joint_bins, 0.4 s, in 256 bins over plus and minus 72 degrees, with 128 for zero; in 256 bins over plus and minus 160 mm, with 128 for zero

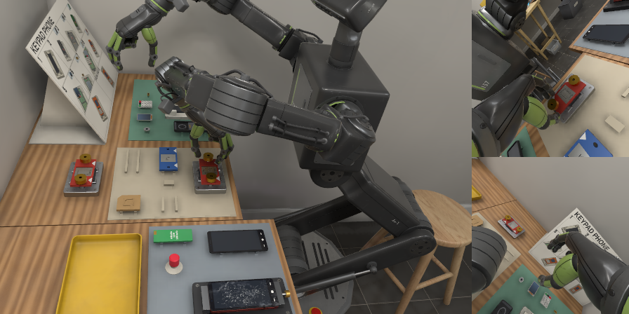R joints 115 19 -83 83 -95 82 -134, 531 -1 221, 0 0 -100, 94 35 0, 62, tips 15 8 124, 24 85 125, 7 85 125, -10 41 66, -21 39 60. L joints 117 25 -115 102 141 -96 -128, 335 124 46, 0 1 -100, 97 -22 0, 38, tips 15 -20 124, 24 -74 125, 7 -74 125, -10 -40 66, -21 -39 60. Torso joints 236. Camera 374 932 656, -11 -79 -60, -99 4 12

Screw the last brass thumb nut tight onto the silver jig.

128 128 128 128 128 128 128 167 128 128 128 128 128 128 128 128 128 128 128 128 128 128 128 126 148 131 134 134 151 176 103 128 128 128 128 128 128 128 128 128 128 128 128 128 128 128 127
